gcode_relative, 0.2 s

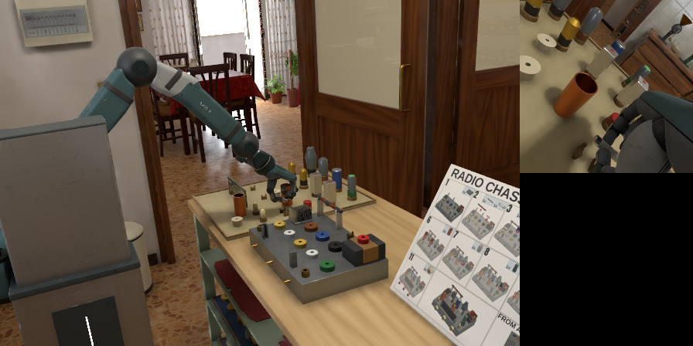R 74 -602 867, 0 0 -100, 0 -100 0, 0, tips 18 35 106, 19 55 108, 7 44 64. Base. Camera -1160 -51 1422, 88 -34 -32, -39 -92 -8

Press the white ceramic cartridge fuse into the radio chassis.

G91 G1 X-0.2 Y-1.0 Z24.8
